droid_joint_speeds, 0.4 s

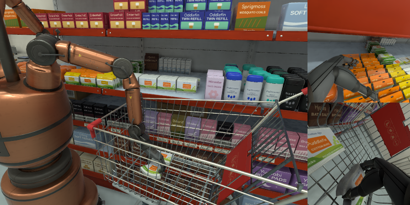R joints 61 83 -25 77 30 -27 9, 111 -639 581, -12 0 -99, -11 -99 1, 65, tips 13 -4 104, 17 73 106, 3 74 105, -10 70 102. L joints -10 25 -16 124 -79 -32 107, 480 58 1059, -4 -82 -57, -98 -8 17, 81, tips 13 10 103, 18 -89 104, 3 -89 105, -11 -90 102. Torso joints 155. Camera -588 -862 1243, 87 29 -39, 32 -95 0

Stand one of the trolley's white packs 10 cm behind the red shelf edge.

[0.09, -0.72, 0.23, 0.68, -0.43, -0.14, 0.11, 0.22, 0.000, 0.000, 0.000, 0.000, 0.000, 0.000, 0.000, 0.000, 0.000, 0.000, 0.000, 0.000, 0.00, -0.01, 0.00, 0.00, -0.01, 0.00, 0.01, 0.00, 0.000, 0.000, 0.000, 0.000, 0.000, 0.000, 0.000, 0.000, 0.000, 0.000, 0.000, 0.000, -0.002]
